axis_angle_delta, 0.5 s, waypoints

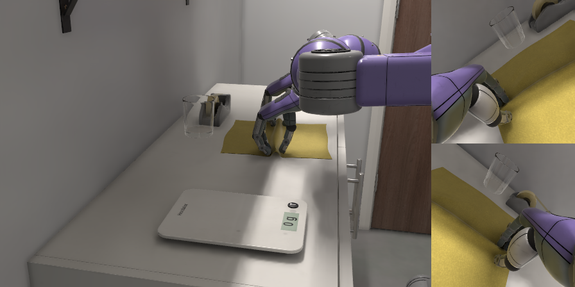R 521 -270 15, 1 0 -100, 100 7 1, 16, tips 15 30 124, 21 61 126, 4 61 125, -12 61 122. L 508 -68 15, 0 0 -100, -100 -7 0, 16, tips 15 -31 125, 21 -62 125, 4 -62 125, -12 -62 122. Camera 405 968 389, 21 -92 -33, -97 -23 0

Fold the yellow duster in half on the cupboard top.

right position: 0.0 0.0 -0.4; rotation: -0.08 0.98 0.17 0.3; gripper: 0.0; thumb: 0.0 0.8 0.0; index: 0.0 -1.2 -0.1; middle: 0.0 -1.0 0.0; ring: 0.0 -1.2 0.0
left position: 0.0 0.0 -0.3; rotation: 0.73 0.66 -0.18 0.2; gripper: 0.0; thumb: 0.0 -1.0 0.0; index: 0.0 1.0 0.0; middle: 0.0 1.0 0.0; ring: 0.0 1.0 0.0
